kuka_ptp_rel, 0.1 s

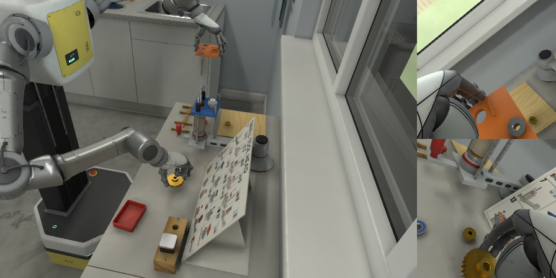R joints 22 55 -44 117 48 -51 10, 560 -230 49, 1 2 -100, 70 71 2, 51, tips 13 15 134, 26 83 135, 7 83 135, -11 47 60. L joints 118 80 -124 138 53 -53 95, 572 250 341, 0 0 -100, -100 -1 0, 91, tips 10 2 134, 25 -106 136, 7 -104 136, -11 -105 131. Torso joints 727. Base. Camera 779 -954 816, -12 78 -61, 98 19 5

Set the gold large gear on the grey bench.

R: PTP_REL {A1 0.01, A2 0.00, A3 -0.01, A4 -0.06, A5 0.04, A6 0.04, A7 -0.05}
R: GRIP(36.6)
R: SET_thumb({thumb_x 0.0, thumb_y 0.9, thumb_z -0.3})
L: GRIP(76.0)
